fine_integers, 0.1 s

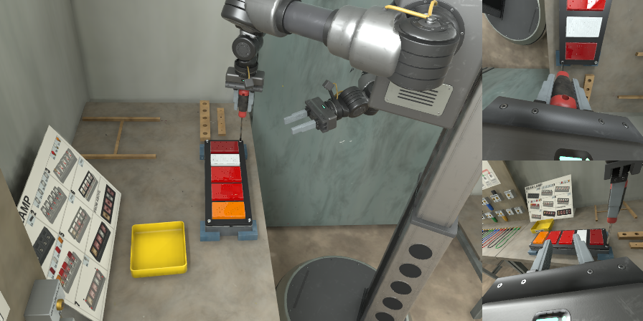R 333 -15 200, 69 69 -20, 71 -71 0, 41. L 501 -42 196, 0 1 -100, 97 26 0, 32. Base. Camera 94 1015 967, 27 -70 -66, -91 -40 6
33314,-1502,20001,-19606,-8102,-15906,4056,50112,-4172,19552,-19073,-24931,-82,3158,0,0,0

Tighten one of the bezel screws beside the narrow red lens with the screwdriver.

33378,-1539,20024,-19600,-8095,-15915,4056,50158,-4160,19340,-24336,-19794,-23,0,0,0,-1
